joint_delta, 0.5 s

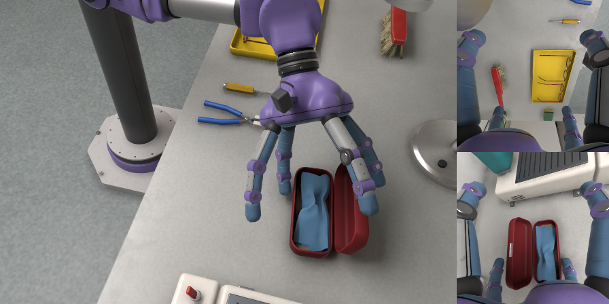R joints 53 0 50 -13 -79 -122, 903 -396 111, 56 -53 -64, -59 28 -76, 195, tips 0 -109 179, 110 0 179, 0 110 179, -110 0 179. L joints 91 -23 19 125 142 -147, 736 -40 298, 0 0 -100, -42 -91 0, 195, tips 0 110 179, 110 0 179, 0 -110 179, -110 0 179. Camera 952 -717 622, -33 49 -81, 83 55 0

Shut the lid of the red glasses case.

R523496446486509496496t500503501i494500501m500495501r505500501 L501500499501499501500
